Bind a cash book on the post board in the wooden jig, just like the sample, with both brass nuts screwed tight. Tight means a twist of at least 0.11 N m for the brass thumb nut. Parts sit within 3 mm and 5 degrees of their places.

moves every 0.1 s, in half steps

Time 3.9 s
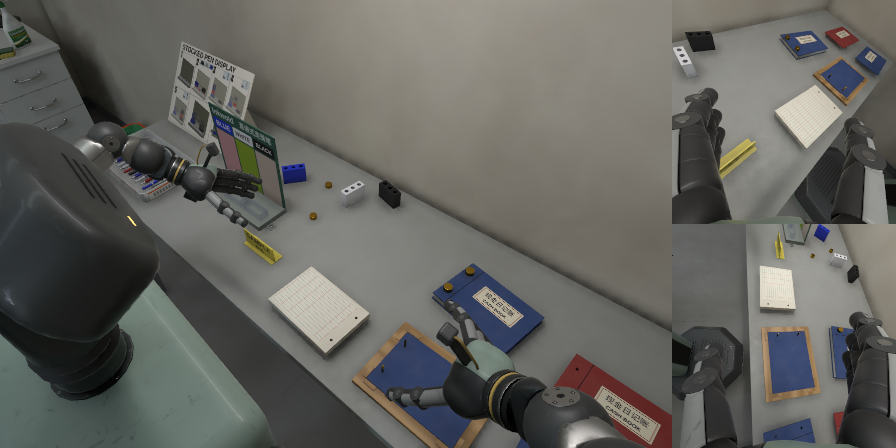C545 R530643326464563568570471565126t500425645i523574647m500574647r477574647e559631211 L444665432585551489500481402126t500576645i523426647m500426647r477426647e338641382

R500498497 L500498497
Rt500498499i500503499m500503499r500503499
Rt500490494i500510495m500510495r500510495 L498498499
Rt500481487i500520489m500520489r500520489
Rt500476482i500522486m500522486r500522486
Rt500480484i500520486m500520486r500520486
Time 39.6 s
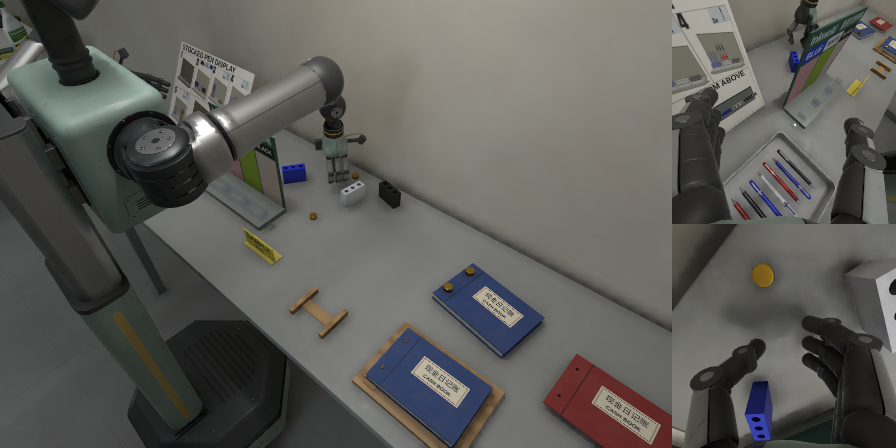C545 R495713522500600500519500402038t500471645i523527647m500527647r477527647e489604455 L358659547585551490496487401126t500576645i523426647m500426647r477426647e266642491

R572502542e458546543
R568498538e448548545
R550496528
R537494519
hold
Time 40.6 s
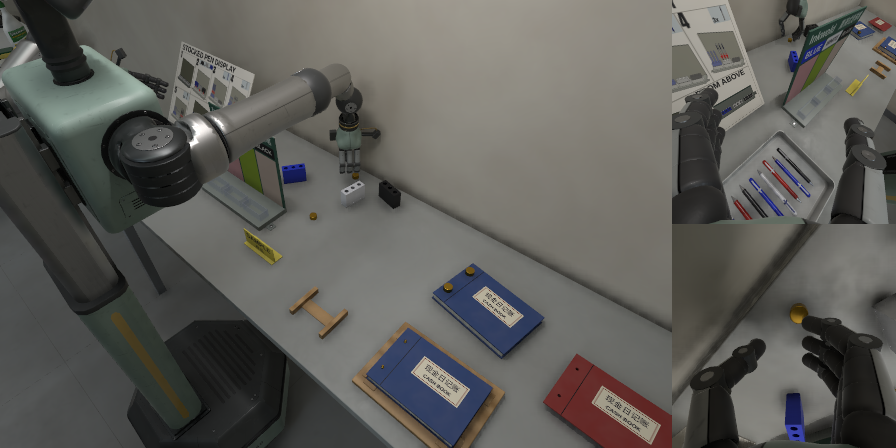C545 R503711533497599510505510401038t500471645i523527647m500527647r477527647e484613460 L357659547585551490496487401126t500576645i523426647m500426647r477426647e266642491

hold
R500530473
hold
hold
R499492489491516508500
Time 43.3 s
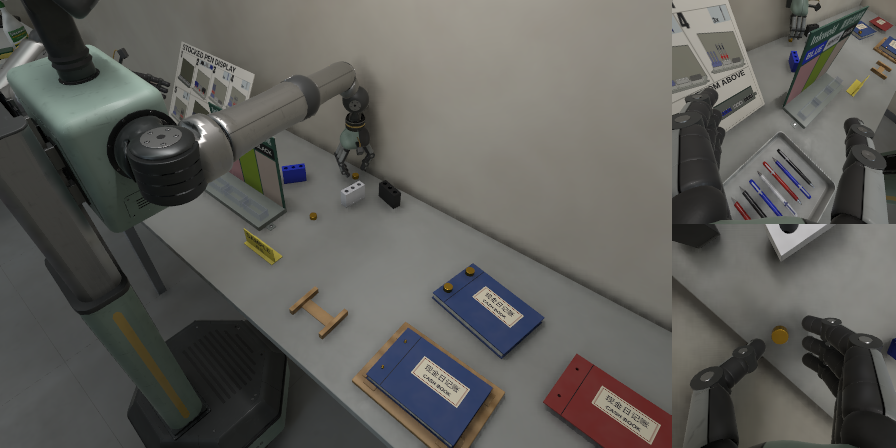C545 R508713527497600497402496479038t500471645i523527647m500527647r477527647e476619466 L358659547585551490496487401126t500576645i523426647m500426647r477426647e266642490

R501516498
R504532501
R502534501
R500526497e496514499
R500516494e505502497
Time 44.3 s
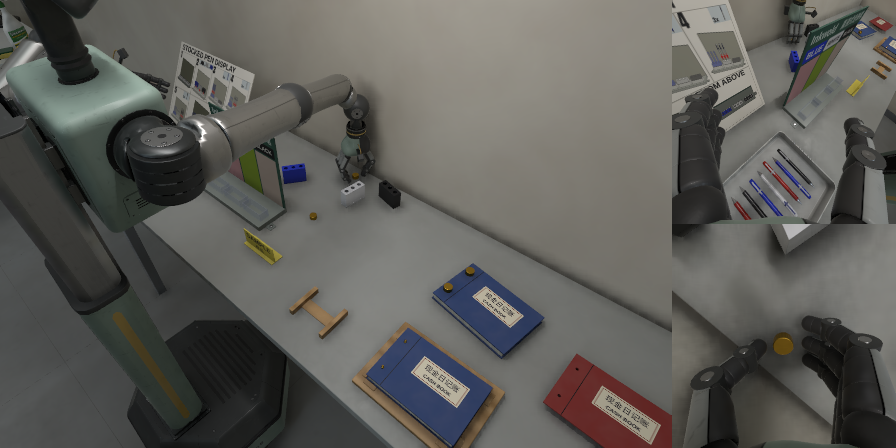C545 R509720528497600497402497479036t500473645i523526647m500526647r477526647e472624467 L358659547585551490496487401126t500576645i523426647m500426647r477426647e266642490

Rt500508500i500491500m500491500r500491500
R499498492t500511500i500489500m500489500r500489500
Rt500508500i500493500m500493500r500493500
Rt500503499i500498499m500498499r500498499
Rt500505498i500498499m500497499r500498499
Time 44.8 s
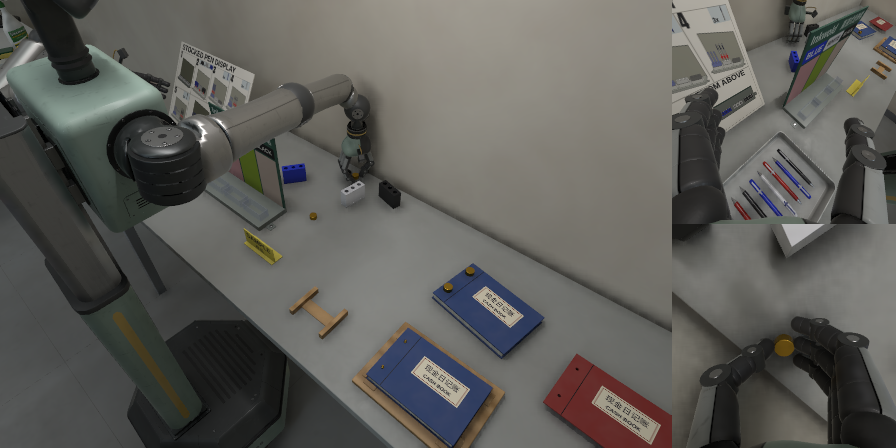C545 R509720527497600497402497479019t500481644i523516646m500518647r477516646e473624467 L358659547585551490496487401126t500576645i523426647m500426647r477426647e266642490

Rt500507497i500497498m500495498r500497498
Ri500497499r500497499
Rm500494498
R498494496t500503499
R500484497t500500501i500501501m500495499r500501501
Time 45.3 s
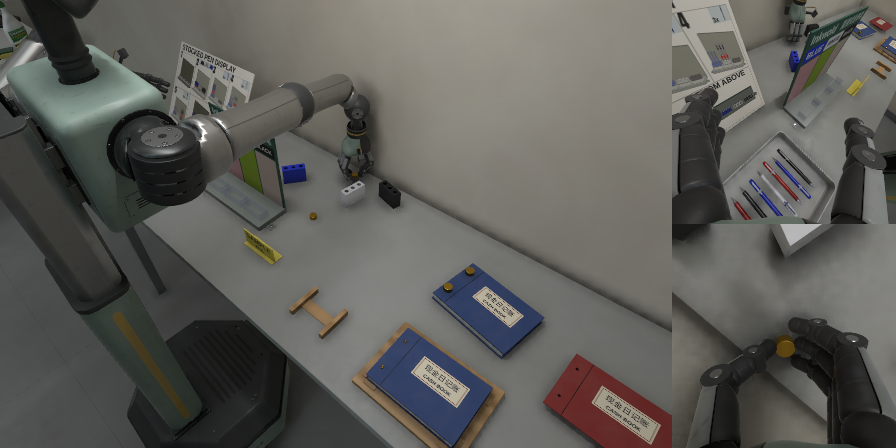C545 R509719527497600497402496479017t500483643i523513645m500518647r477513645e473623467 L358659547585551490496487401126t500576645i523426647m500426647r477426647e266642490

R502472494t500499501i500502501m500496499r500502501
R503454487501496498500e549446474
R503434481505492497500t500502499i500500501r500500501e580424451 Le502500504
R504430474509488492500t500504499i500499500r500499500e585430433
R506446463513482488500t500503499i500499500r500499500e584448419
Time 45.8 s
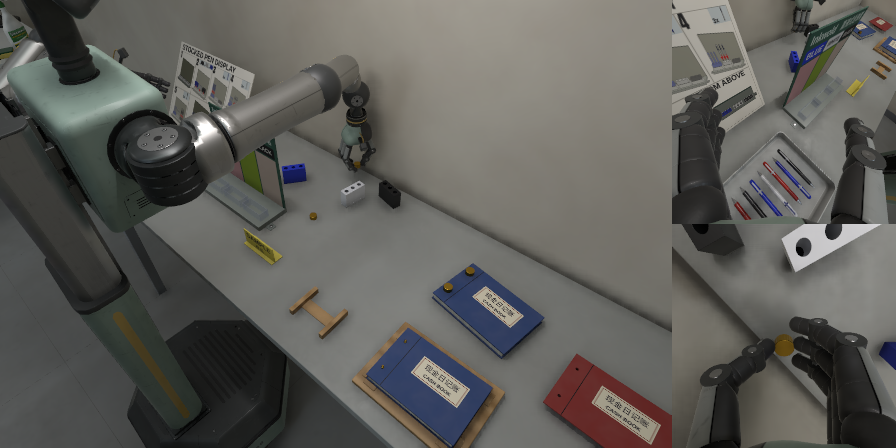C545 R510705524502600502404503472018t500482644i523514646m500517647r477515646e488609457 L358659547585551490496487401126t500576645i523426647m500426647r477426647e266642490

R503464454513478485500e580470408 Le500498503
R505464454516476482500e570480405
R504472450516474482500m500496499e560496407 Le500508506
R507472440518468476500e559506390
R510488421520460465500e558530370
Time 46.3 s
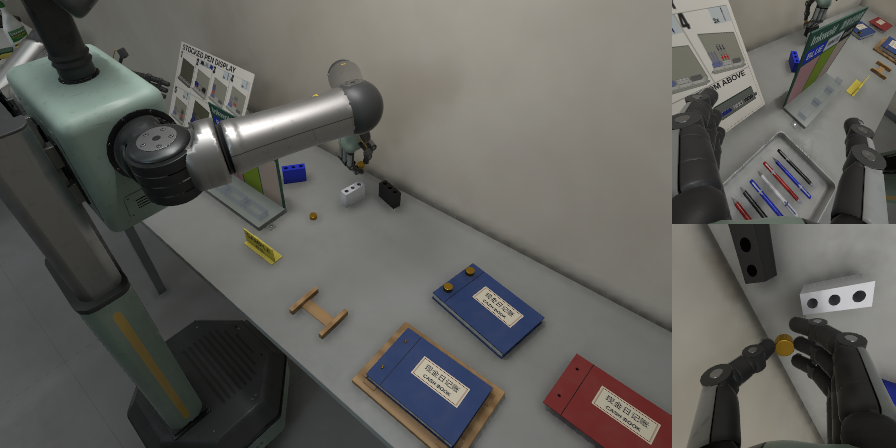C545 R513697510520596520418528451018t500482644i523514646m500517647r477514646e507604430 L358659547585551490496487401126t500576645i523426647m500426647r477426647e266642491

R512496407521454458500t500503499i500499500m500495499e550536355
R516494397519450448500e533518350
R517496390513448442500t500504499r500499500
R514496390505450443500t500503500
R514498396493458451500t500504499
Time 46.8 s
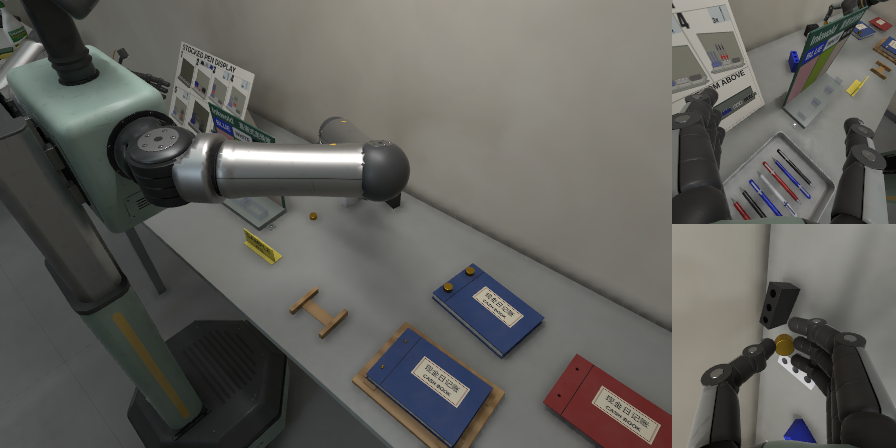C545 R519696483548575546470563428017t500482645i523513646m500517647r477514646e514610389 L358659547585551490496487401126t500576645i523426647m500426647r477426647e266642491

R516498405483462456500t500505498i500499499m500494498r500499499
R520498398469460460500t500506498
R524496385455456463500i500498499r500498499e471484397
R526494379443450477500t500506498m500493498e467478402 Le500498503
R527496378436448494500t500506498m500492497e465482413
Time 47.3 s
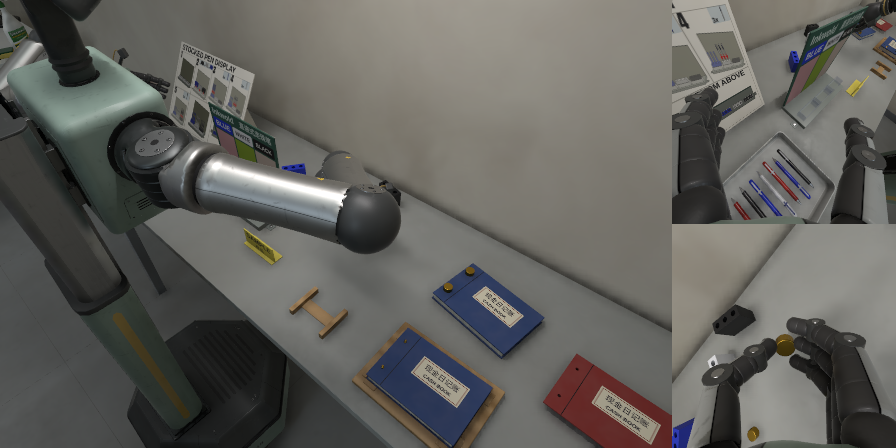C545 R525695453552577538521532407016t500484644i523512645m500518647r477512645e507608360 L358659547585551490496487401126t500576645i523426647m500426647r477426647e266643491

R532496379434442511500i500499500m500491497r500499500e464484426
R533498380434438527500e474486454
R534496376436434540500r500499500
R533496377442434545500
R530496393453440544500
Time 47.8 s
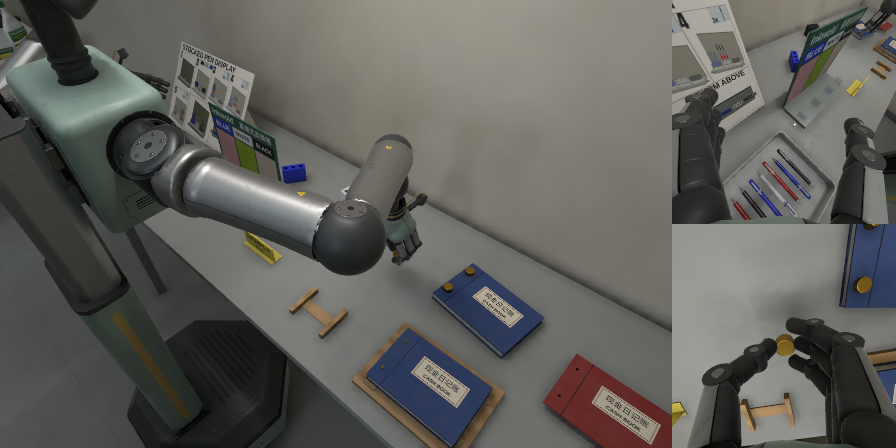C545 R533695420511599508569498428016t500484644i523511645m500518647r477511645e501605348 L358659547585551490496487401126t500576645i523426647m500426647r477426647e266642491

R520496422468454536500e519476536
R512496452482472524500
R506494481
R498496496t500505498
Rt500502500i500501501m500493498r500502501
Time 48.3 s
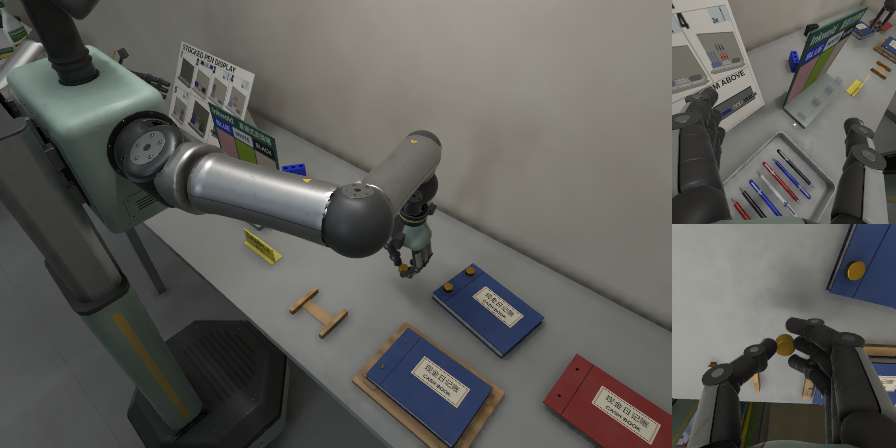C545 R535695412497600498581501441016t500484644i523511645m500518647r477511645e504602352 L358659547585551490496487401126t500576645i523426647m500426647r477426647e266642491

Rt500501500i500502501
hold
Rm500494498
R499498502t500503499
hold
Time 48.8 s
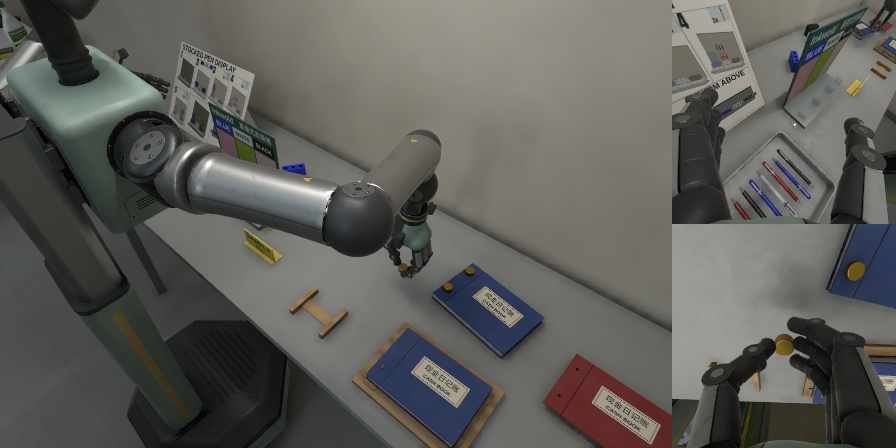C545 R535695412497600497581501441017t500482645i523513646m500517647r477512646e504602353 L358659547585551490496487401126t500576645i523426647m500426647r477426647e266642491

R499498502
hold
hold
B498498500
B492491500
B482480500
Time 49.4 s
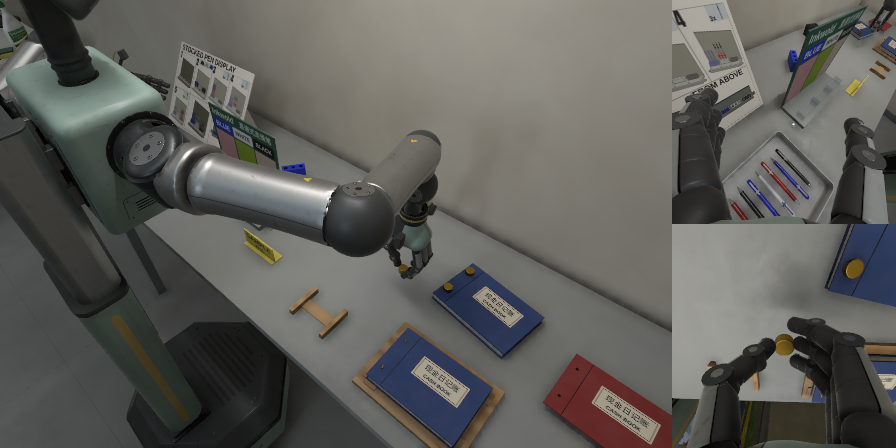C545 R535695410497600497581501441017t500482645i523513646m500517647r477512646e504602351 L358660545585551489496486401126t500576645i523426647m500426647r477426647e266642489

B472470500
B465463501
B461458501
B462459501
B466464500
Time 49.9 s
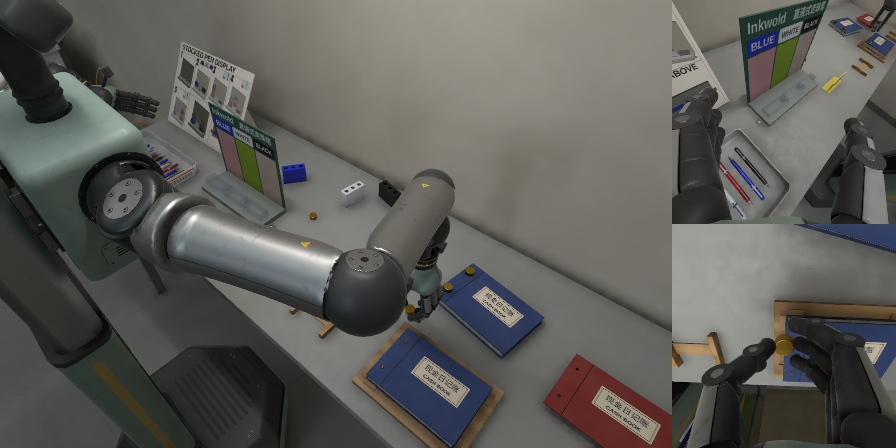C545 R535695380497600498581501441017t500482645i523513646m500517647r477512646e505602325 L358659514585552490496487401126t500576645i523426647m500426647r477426647e267642462

B473472500
B483482500
hold
hold
hold
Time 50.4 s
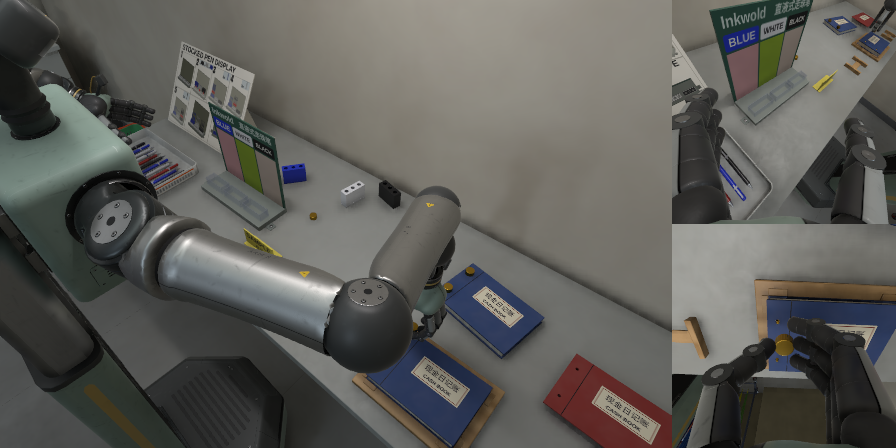C545 R535695373497600497581501441017t500482645i523513646m500517647r477512646e505602313 L358659507585551490496487401126t500576645i523426647m500426647r477426647e267642450

hold
hold
R498500493500500500500
hold
hold
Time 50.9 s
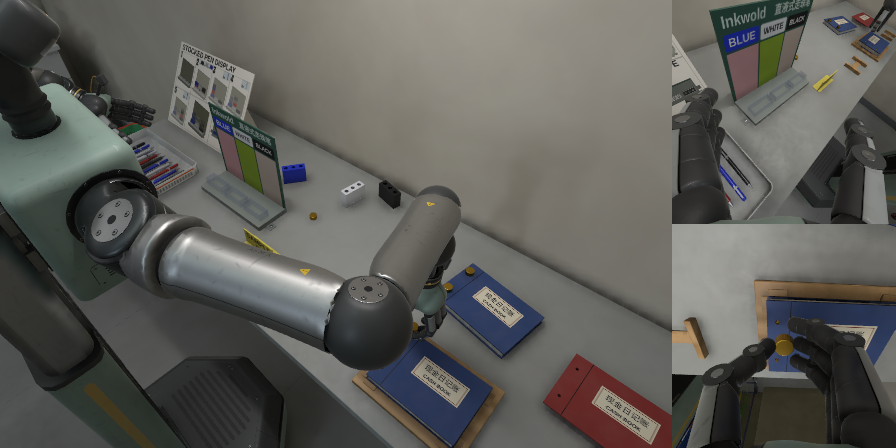C545 R536695372497600497581501441017t500482645i523513646m500517647r477512646e505602314 L359659507585552490496487401126t500576645i523426647m500426647r477426647e267642450

R497500500
R490514494503502497500
R484528488505504494500
R485534490505504494500
R490534494
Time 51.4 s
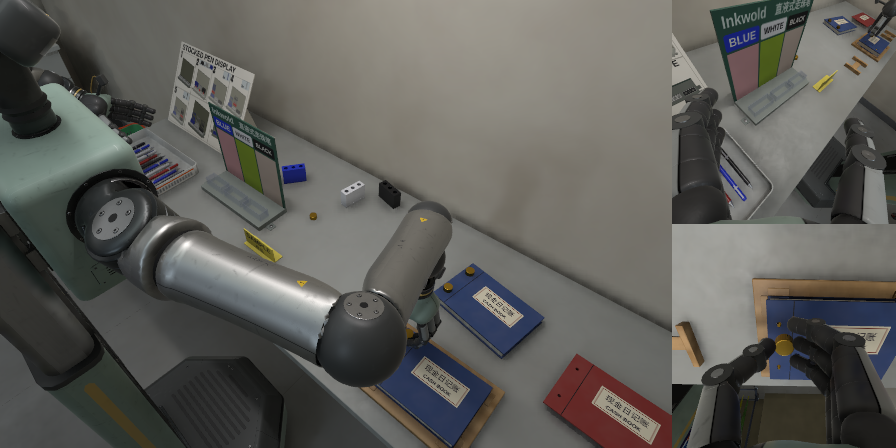C545 R533701371500600500580500439017t500482645i523513646m500517647r477512646e503604310 L358659507585551490496487401126t500576645i523426647m500426647r477426647e267642450

R495522496
hold
hold
hold
hold
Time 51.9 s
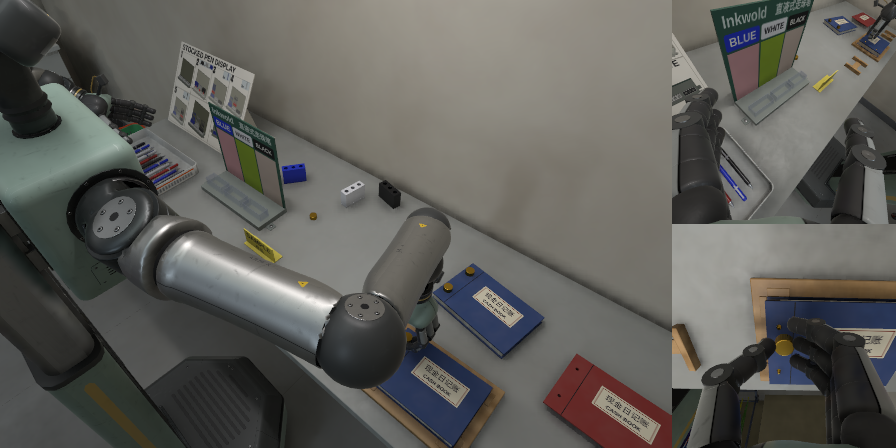C545 R533703371500600500580500439017t500482645i523513646m500517647r477512646e503605310 L359659507585551490496487401126t500576645i523426647m500426647r477426647e267642450

hold
R499510510
R498522517
R499522513
R500516503
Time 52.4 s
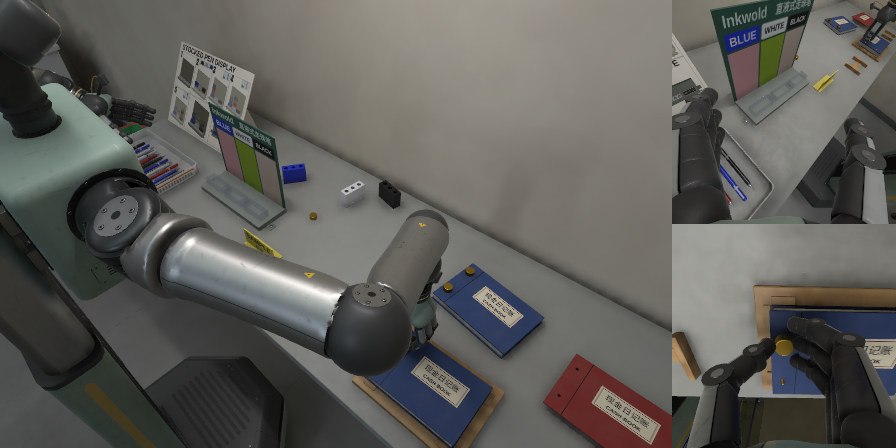C545 R533707374500600500580500439017t500482645i523513646m500517647r477512646e505605313 L359659507585552490496487401126t500576645i523426647m500426647r477426647e267642451

R498512499
R497508497
R498504499
Rt500504499m500496499
hold
hold
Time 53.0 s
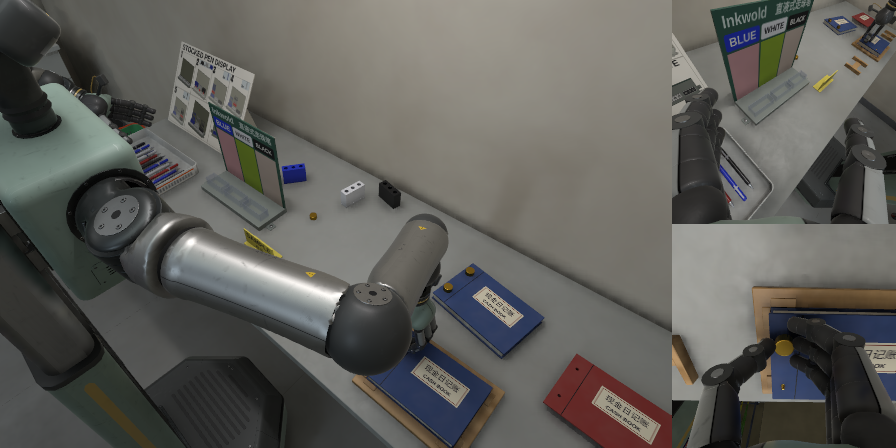C545 R533709374500600500580500439017t500482645i523513646m500517647r477512646e505605314 L359659507585551490496487401126t500576645i523426647m500426647r477426647e267642450

R498500499501504498500
R498502499500514500500t500503499r500501500
R497502497500552500500
R496500499500594500500
R494500498500614500500
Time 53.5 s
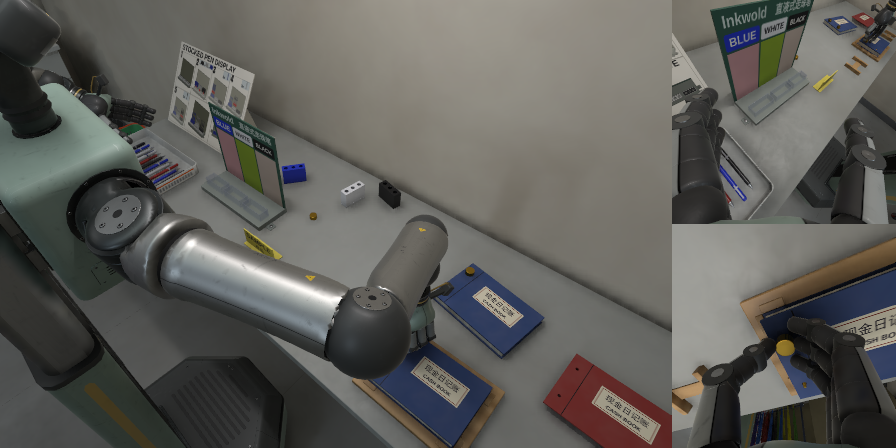C545 R533709373500600500542500409017t500483645i523513646m500518647r477513646e505606313 L359659507585551490496487401126t500576645i523426647m500426647r477426647e267642450

R493500499500616500500t500503499m500494498
R492500501500618500500t500504499r500499500
R492500503500616500500i500499500m500492498
R493498505500616500500t500505498r500498499
R493498505500618500500
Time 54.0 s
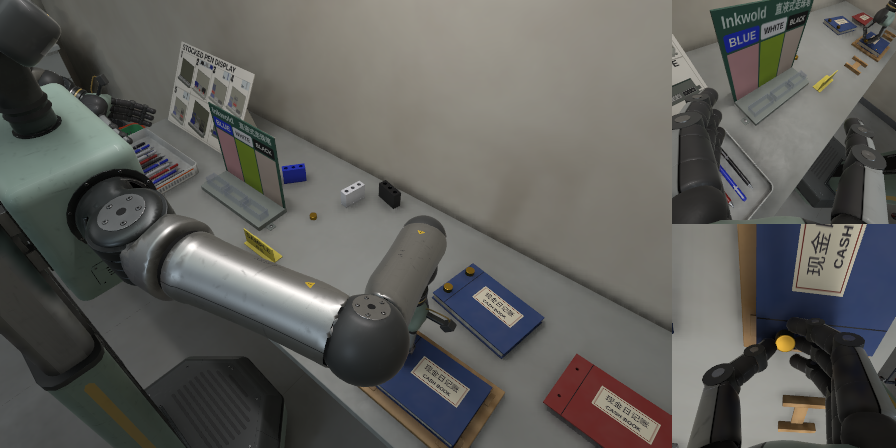C545 R532709374500600500438500422017t500483645i523512646m500518647r477512646e505608312 L359659507585552490496487401126t500576645i523426647m500426647r477426647e267642451

R496498505500618500500r500499500e505498504
R499498504500618500500
R500498503497620500500t500504499
R499500502499616502500m500495498
R500498500500616500500t500503499m500498499
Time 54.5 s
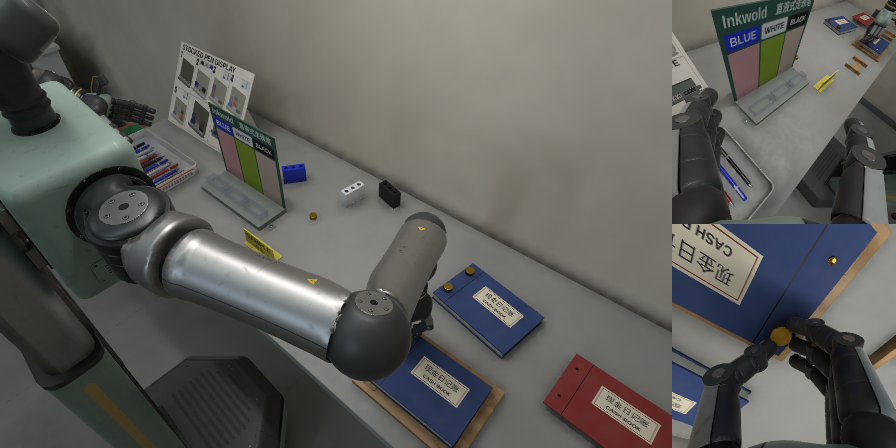C545 R532709376500600500402500519010t500484645i523512646m500512646r477511646e505609314 L359659507585551490496487401126t500576645i523426647m500426647r477426647e267641450

R500498497498618499500t500502499m500501500r500501500
R498500496500618500500i500501500e503496505 Le499500502
R497500497499618502500t500501500i500503501m500503501r500503501
R495500496499620502500m500502501
R493500496499616502500t500504500
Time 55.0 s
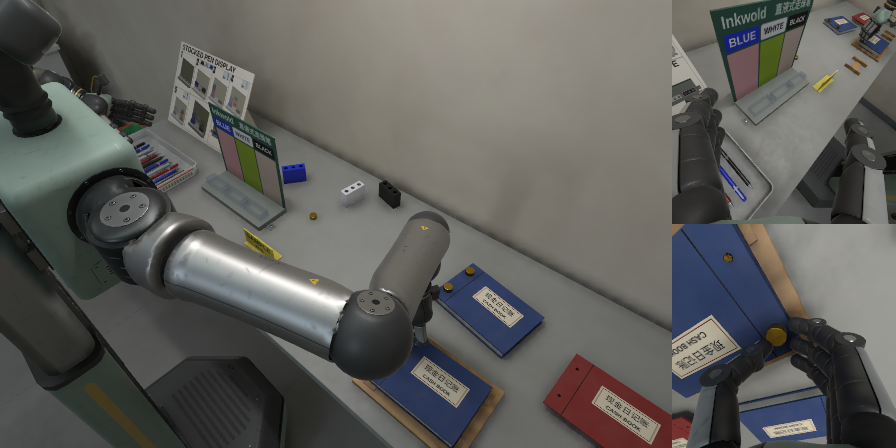C545 R534709375501600500473501596018t500478646i523514647m500514646r477514646e506609314 L359659507585552490496487401126t500576645i523426647m500426647r477426647e267641450

R494500498500620500500t500507499e500502497
R496500502500618500500t500509498
R497500503501618498500t500511498
R499500504501618498500t500512497
R500498506501618498500t500513497e501498498
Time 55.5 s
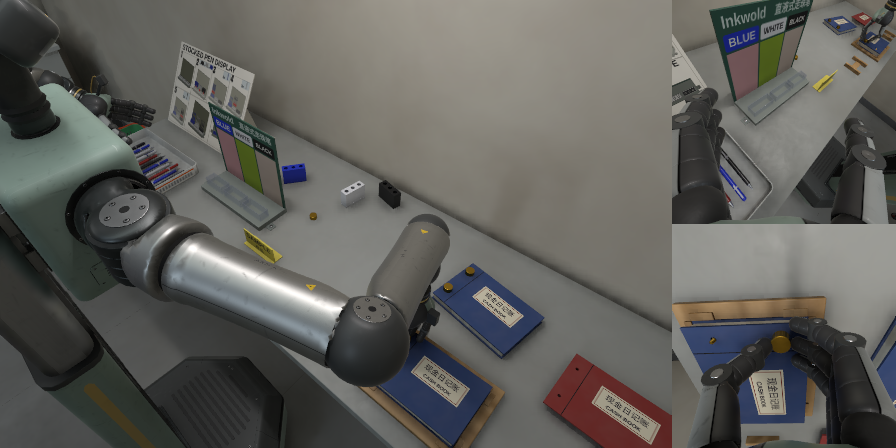C545 R533710373500600499573501568018t500479647i523515647m500515647r477514647e505610313 L359659507585551490496487401126t500576645i523426647m500426647r477426647e267642450

R502498504501618498500t500512496
R502498504501620498500t500513496
R503498503501610498500
R506498502501568498500t500513495m500498499
R506498502m500497499
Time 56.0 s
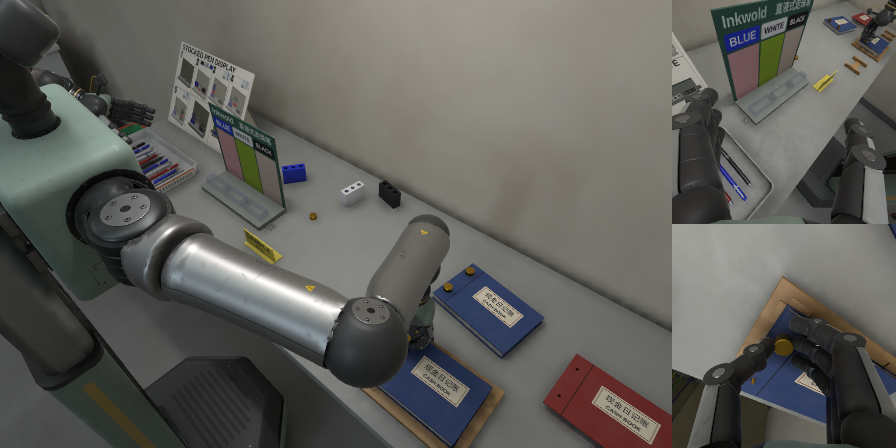C545 R533710374499600500599501489017t500482646i523515647m500517647r477514647e505611313 L358659507585551490496487401126t500576645i523426647m500426647r477426647e267642451

R506498502501504498500t500513495m500496499
Rt500513495
Rt500511495i500501500m500497499r500502500
R507498501500496497500t500507495i500505500m500501499r500505500
R507496501501486498500t500503496i500508500m500505499r500508500
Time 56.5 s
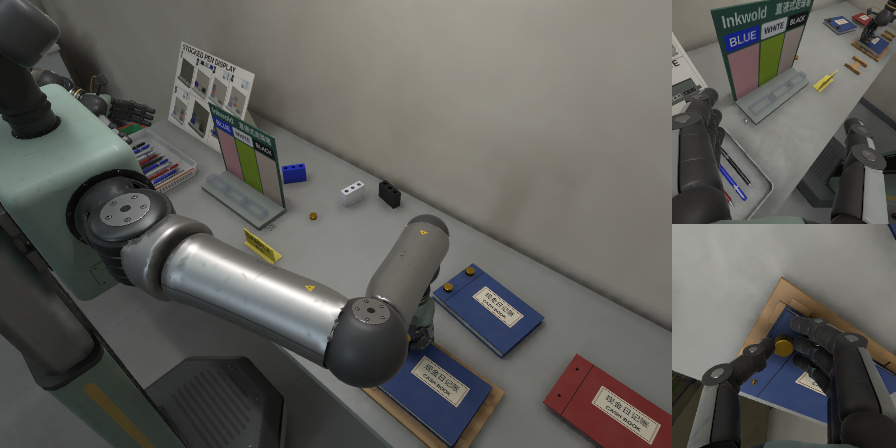C545 R533710374500600499600500490018t500481645i523517647m500517647r477517647e505611313 L358659507585551490496487401126t500576645i523426647m500426647r477426647e267642451

R506496502501446498500t500503496m500506499
R503494503501404498500t500502496e503492503
R500494503501384498500t500502497
R502494501502382501500t500502498
R500498500500378500500t500501500
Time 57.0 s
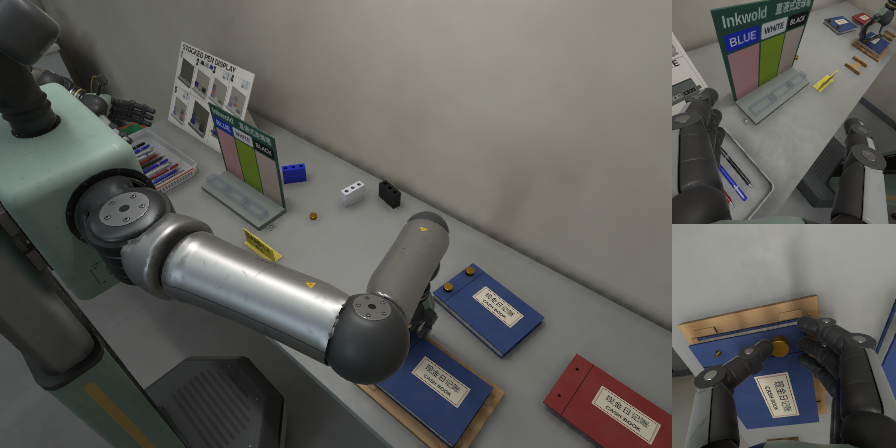C545 R533709375499600500570501571025t500479642i523523647m500523646r477522647e505610313 L358659507585551490496487401126t500576645i523426647m500426647r477426647e267642450

R500500500501378498500e503494500
R500500500503378500500t500500501m500500501
R501500498502380501500
R503502500500378500500t500500501
R502504501501380498500
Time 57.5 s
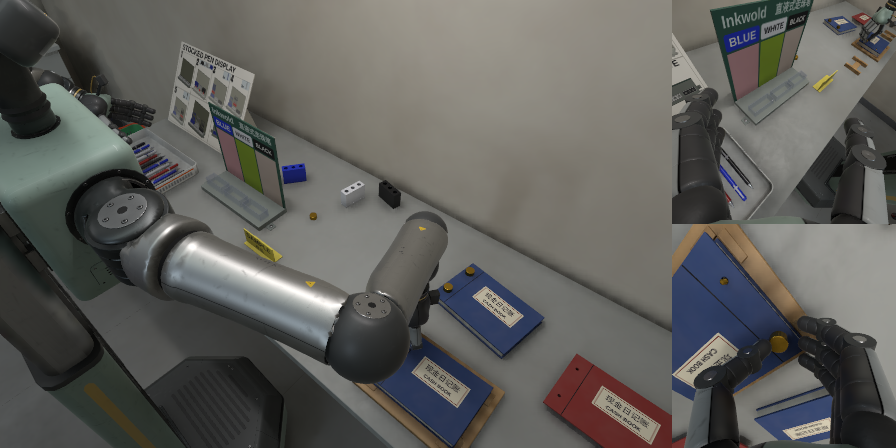C545 R532709374500600499468501595028t500477644i523523647m500523647r477522647e505609313 L359659507585551490496487401126t500576645i523426647m500426647r477426647e267642450

R500504500503378500500t500500501e500494497
R498504499502386501500t500500501
R499508502502430501500
R498514499500472500500
Rt500500501
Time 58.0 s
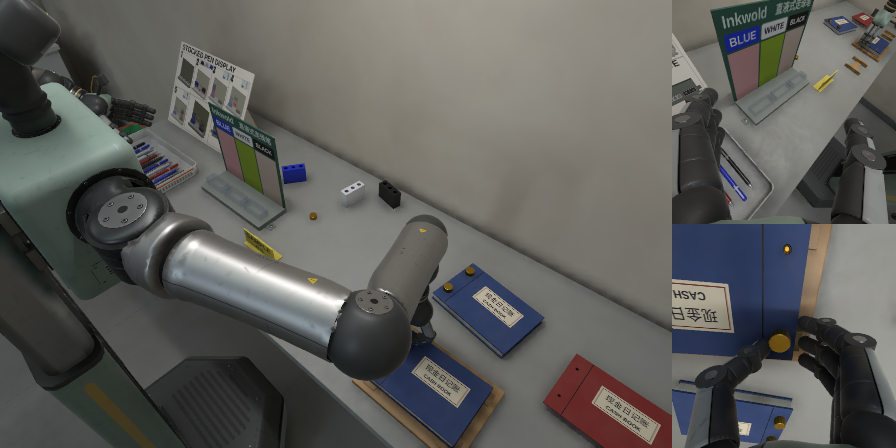C545 R533711375500600499417501555028t500477644i523523647m500523647r477522647e505609314 L359659507585551490496487401126t500576645i523426647m500426647r477426647e267642450

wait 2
R498506499
R498504499502500501500t500499501
R498500499502498501500
R498494499502488501500
R498492499502448501500t500498501
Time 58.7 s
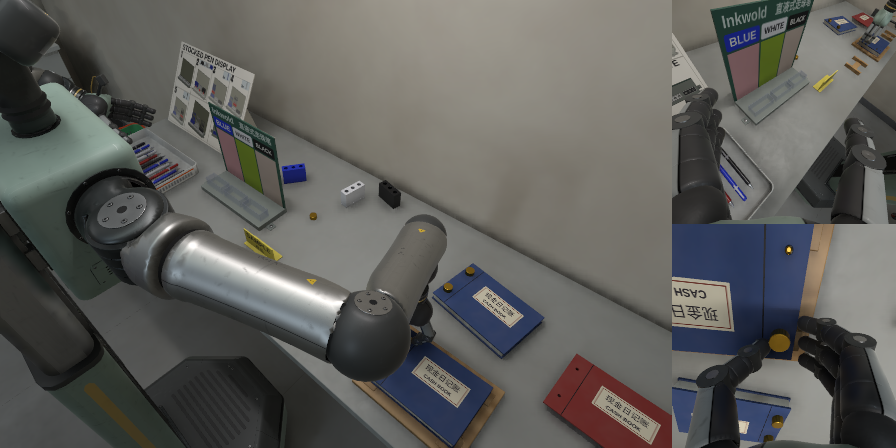C545 R533710375500600500415500552029t500476645i523523647m500523647r477522647e505609313 L359659507585551490496487401126t500576645i523426647m500426647r477426647e267642450

R498494499502406501500t500499500
R497494497500386500500e500492500
R497494497500382500500t500500499
R498496499502382501500
R498500499502380501500
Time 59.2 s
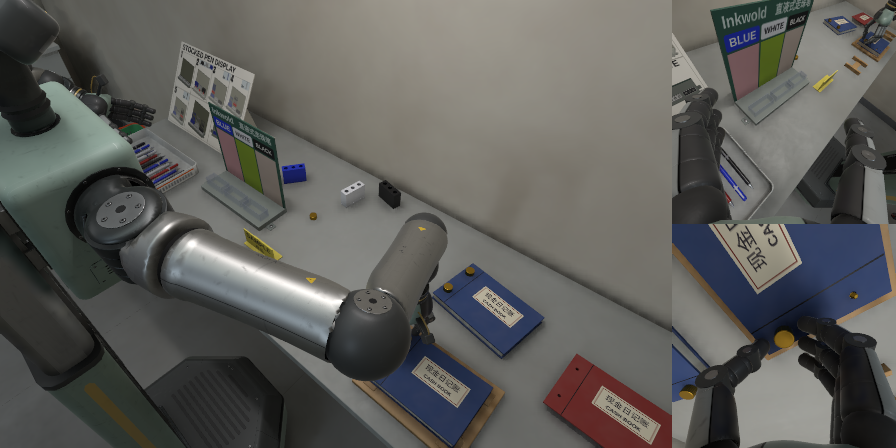C545 R532709374500600500410500456029t500476645i523523647m500523647r477522647e505608313 L359659507585551490496487401126t500576645i523426647m500426647r477426647e267641450

R500500500501382498500e500494503 Le499500502
R500498500501382498500
R498498499500382500500
R500498497500384500500m500499499
R501500498502382501500e500494503
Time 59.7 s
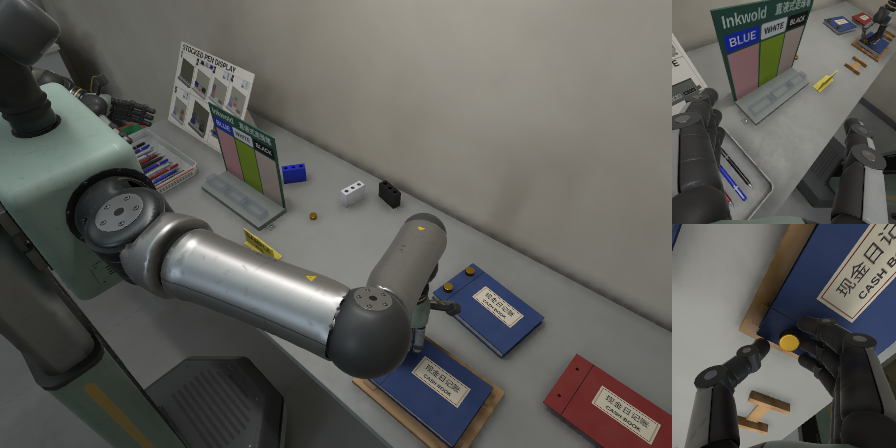C545 R532709374500600500499500400030t500476645i523523647m500524647r477522647e505607314 L359659507585551490496487401126t500576645i523426647m500426647r477426647e266641450

R500502500502384501500
R497502500500382500500
R498502499500388500500m500498500
R498502499502428501500
R498500499m500499500
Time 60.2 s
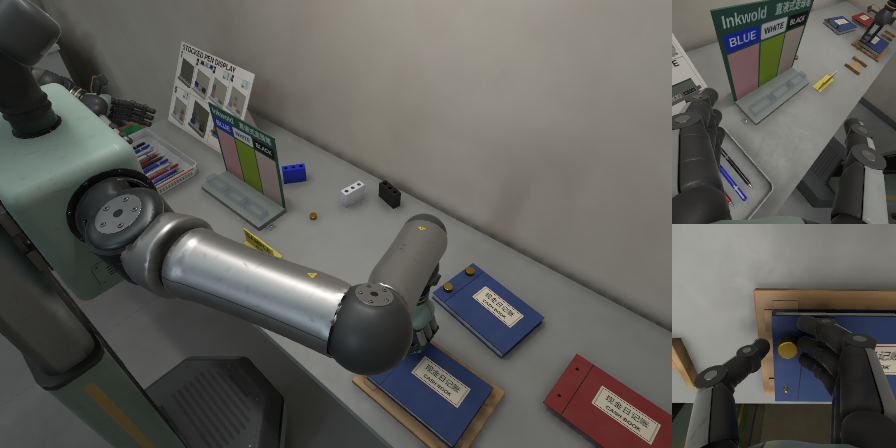C545 R533710374500600500581500441029t500476645i523523647m500522646r477522647e506606314 L359659507585551490496487401126t500576645i523426647m500426647r477426647e266641450

hold
Rm500501500
Rt500502500i500497500m500499500r500498500
R498498496501502498500t500505500i500494500m500495500r500495500
R498498493501506498500r500495500
R498498493500506500500t500505500i500494500m500495500r500495500
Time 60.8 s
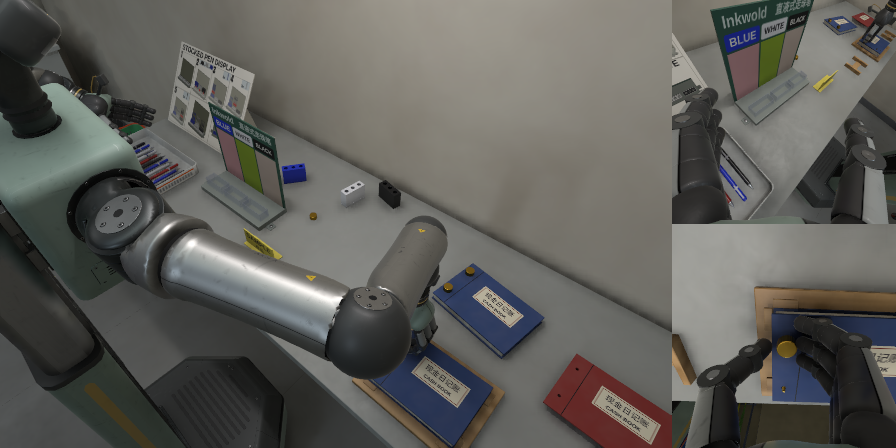C545 R533710374500600500580500440023t500479645i523518647m500520647r477519647e505607313 L359659507585551490496487401126t500576645i523426647m500426647r477426647e266642450

R498498496500506500500t500505500m500501500r500496500
R498500499500506500500t500505498i500497499m500497499r500498499
R498500499500514500500t500511496i500495498m500493498r500495498
R498498499498554499500t500514494i500493497m500490497r500493497e500494506
R498498499498596499500m500491497r500495498
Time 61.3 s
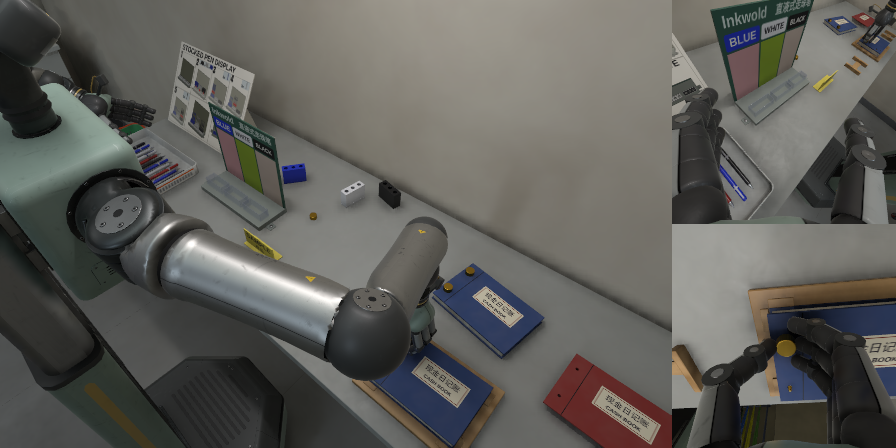C545 R533710373500600500567500426017t500484644i523511645m500519647r477513645e505606313 L359659507585551490496487401126t500576645i523426647m500426647r477426647e266642450

R498498499500614500500t500513495i500495499m500488497r500495499
R498498496500616500500t500511496
R498498496500618500500t500509496m500487496r500498500
R497498497500618500500t500508497m500489497r500500501e498502499
R496498499500620500500t500506498i500502500m500490497r500502501 Le503506503
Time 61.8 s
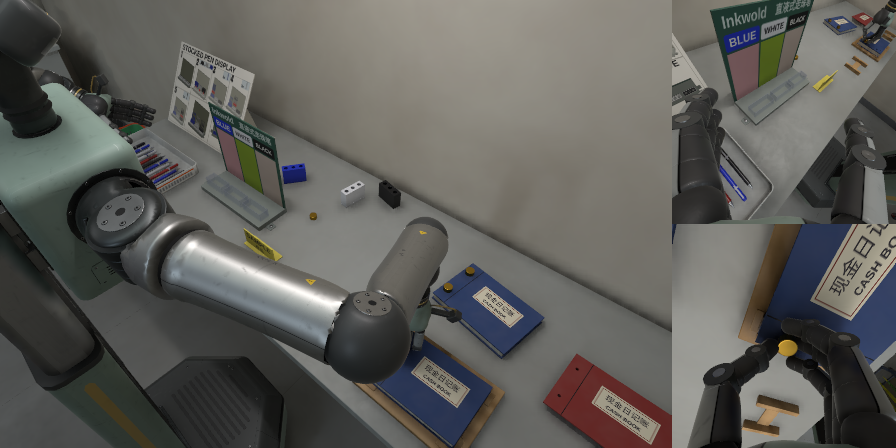C545 R533710373500600500466500406016t500486644i523507644m500520647r477508644e505608312 L359659507585552490496487401126t500576645i523426647m500426647r477426647e266641450

R496498499499620502500t500504499i500503501m500491498r500503501
R494498500499618502500t500503499i500503501m500492498r500503501e502500501
R494498500498616499500t500502499i500503501m500493498r500503501
R495498503498618499500m500494498
R496498505500618500500
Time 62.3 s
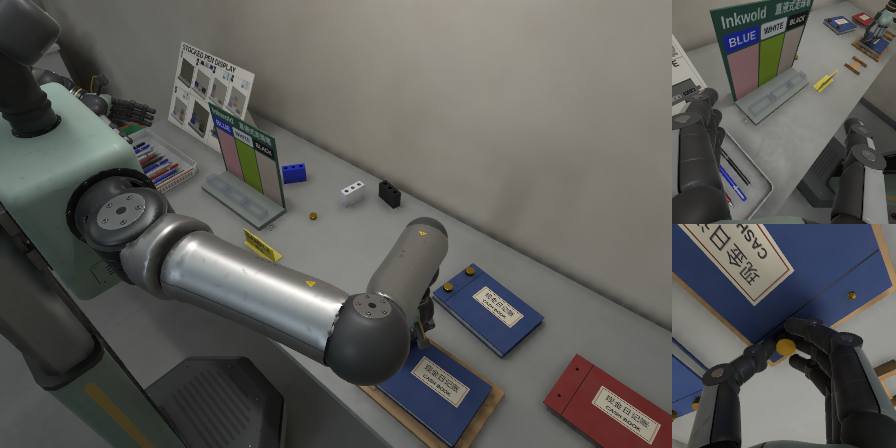C545 R533710373500600499401500488018t500483645i523510645m500518647r477512646e505608312 L359659507585552490496487401126t500576645i523426647m500426647r477426647e267642450

R497498503500616500500
R499498502500616500500t500507498m500494498r500499500e502498501 Le498500499
R499498502500616500500i500499500m500494498
R497498503498616499500t500508497
R496498499498616499500
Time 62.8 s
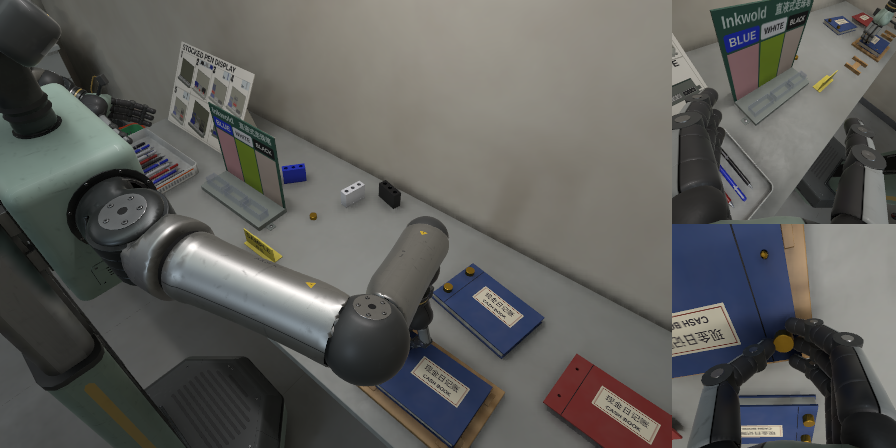C545 R533710373500600500444500583016t500482645i523510645m500517646r477511646e505609313 L359659507585551490496487401126t500576645i523426647m500426647r477426647e267642450

R494498500500618500500t500507498m500496499
R496498502500618500500e498500499
R495498503500618500500
R496498505500618500500t500506498i500501500r500501500
R496498505501618498500m500497499
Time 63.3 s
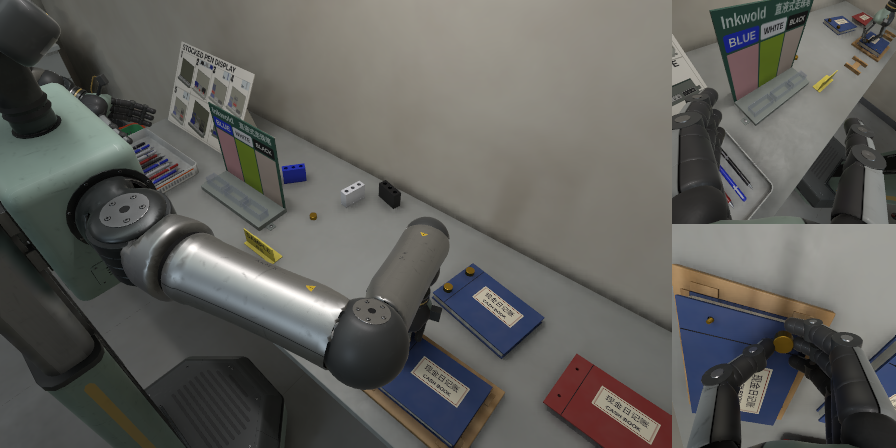C545 R533710373500600499538501593017t500482645i523510645m500517647r477511646e505610312 L359659507585552490496487401126t500576645i523426647m500426647r477426647e267642450

R498498506501618498500t500506498e502498501
R498498506500618500500 Le502504501
R500498506500618500500
R500498503500610497500t500507498m500496499e501500498
R500498503500566497500m500495499
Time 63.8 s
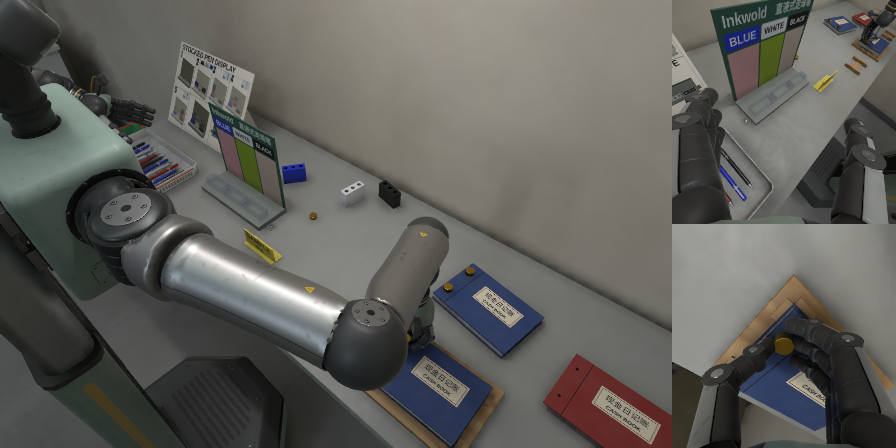C545 R532710373500600499600500500017t500482645i523511645m500517647r477512646e504610312 L359659507585551490496487401126t500576645i523426647m500426647r477426647e267642451

R500498503501524498500
hold
Rt500505498
Rt500504499m500496499
R503498503500496500500t500501500m500499500
R502498501500486500500t500499500m500501500
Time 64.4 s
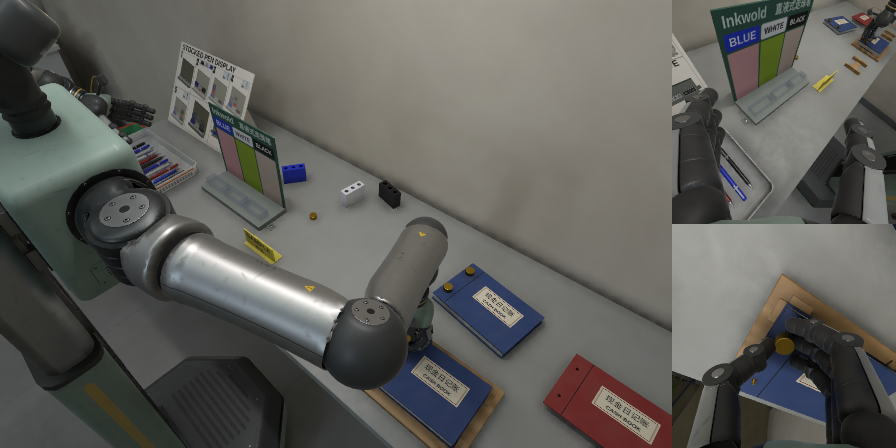C545 R532710373500600499599500489018t500482645i523511645m500518647r477512646e505610312 L359659507585551490496487401126t500576645i523426647m500426647r477426647e267642451

R500496503503446500500i500501500r500501500
R502496501503404500500i500502500m500501500r500502500
R500496500500386500500t500500499m500502500
R498494499500382500500t500498499i500504500m500504500r500504500
R498496499500382500500t500495499i500508500m500506499r500508500e503490500
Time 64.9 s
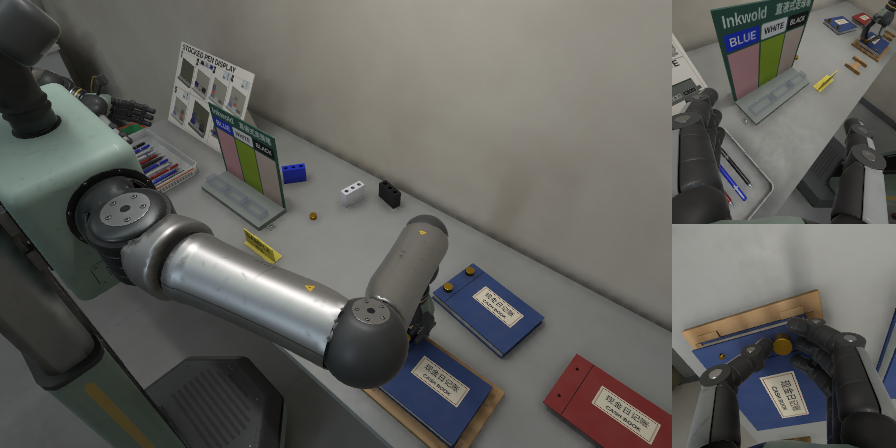C545 R532709374500600500576500566023t500479645i523513645m500520647r477514646e504610312 L359659507585551490496487401126t500576645i523426647m500426647r477426647e267642451

R500498497500384500500t500495500i500509501m500503500r500508501
R500498500502380501500m500501500
R498500499502382501500t500499500i500504501
R498498499500382500500
R498498499500380500500t500501500
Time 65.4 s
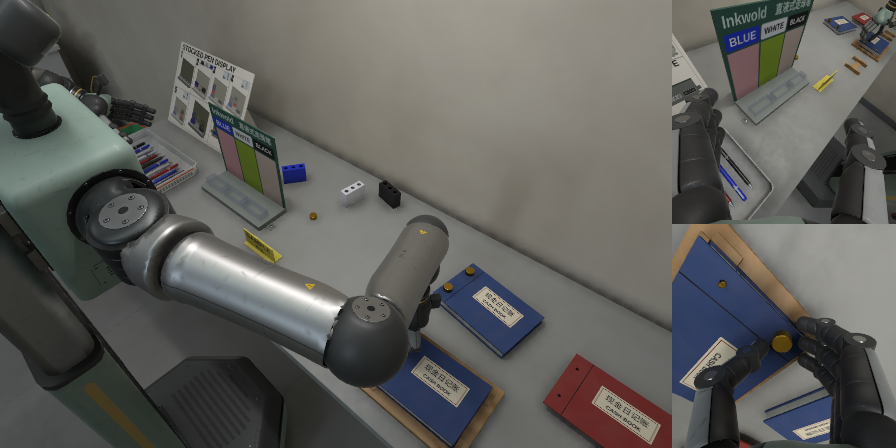C545 R533709373500600500476500597030t500475645i523522646m500523647r477522647e505609312 L359659507585551490496487401126t500576645i523426647m500426647r477426647e267642451

R497498500500382500500e502494501
R498500499500382500500
R498498499502382501500
R497500497502380501500
R498498499501382498500e500494497
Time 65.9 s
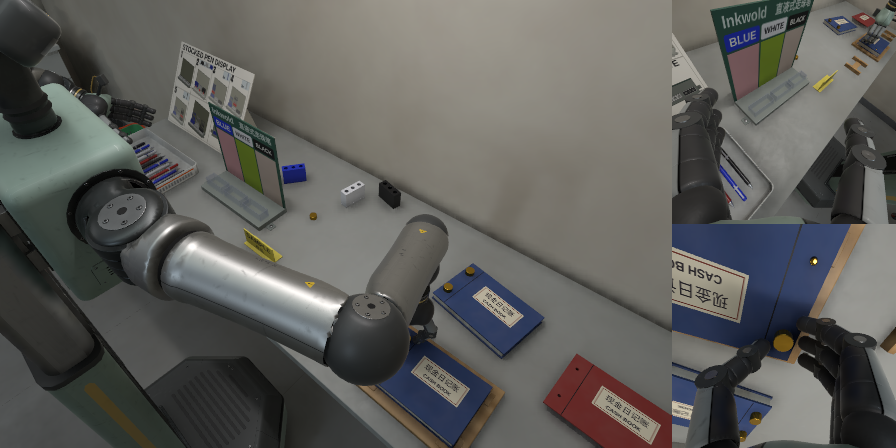C545 R532709373500600500402500522029t500476645i523522646m500523647r477522647e505609312 L359659507585551490496487401126t500576645i523426647m500426647r477426647e267642451

R498498499501382498500
R498498499500382500500
R498500499500382500500
R500498500502382501500e500494500
R500498497502380501500
